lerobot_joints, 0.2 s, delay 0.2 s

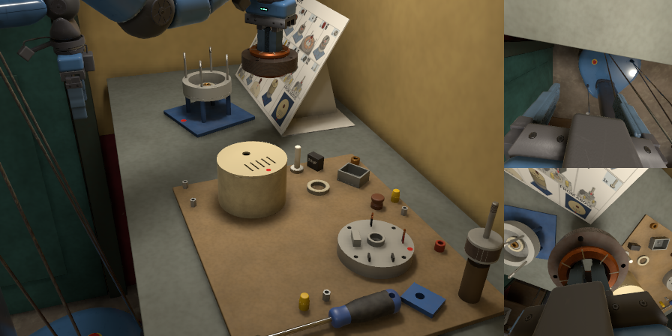R joints -32 41 66 0 -108 -10, 572 92 1049, -1 -1 -100, 67 -74 0, 16. L joints -3 -47 140 0 -94 3, 162 212 944, 0 0 -100, 0 -100 0, 94. Torso joints 798. Base. Camera 252 -916 1406, 23 83 -51, 96 -27 -1
{"right_j1.pos": -32.2, "right_j2.pos": 41.3, "right_j3.pos": 66.2, "right_j4.pos": -0.1, "right_j5.pos": -108.2, "right_j6.pos": -10.2, "right_grip.pos": 16, "left_j1.pos": -3.3, "left_j2.pos": -46.7, "left_j3.pos": 140.2, "left_j4.pos": 0.0, "left_j5.pos": -93.5, "left_j6.pos": 3.3, "left_grip.pos": 100, "t1.pos": 797.5, "forward.pos": 0.0, "left.pos": 0.0, "turn_left.pos": 0.0}

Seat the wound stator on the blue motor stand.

{"right_j1.pos": -41.5, "right_j2.pos": 44.6, "right_j3.pos": 62.9, "right_j4.pos": -0.2, "right_j5.pos": -107.8, "right_j6.pos": -12.8, "right_grip.pos": 43, "left_j1.pos": -3.6, "left_j2.pos": -47.0, "left_j3.pos": 140.2, "left_j4.pos": 0.0, "left_j5.pos": -93.1, "left_j6.pos": 3.6, "left_grip.pos": 100, "t1.pos": 798.1, "forward.pos": -0.1, "left.pos": -0.2, "turn_left.pos": 0.0}
